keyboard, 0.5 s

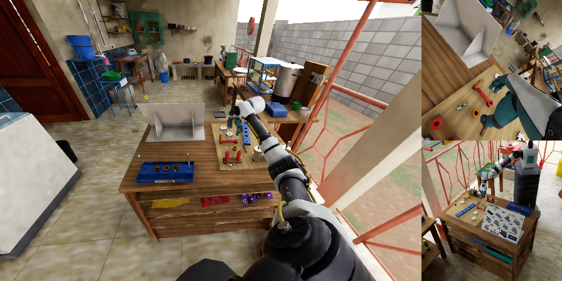R 148 453 683, 0 100 1, -40 -1 92, 62, tips 15 8 124, 24 85 125, 6 85 126, -10 40 66, -22 39 60. Base. Head -40 36. Camera 1432, 2 62 79, 100 -3 0

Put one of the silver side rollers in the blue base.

B 12 1 -14.5
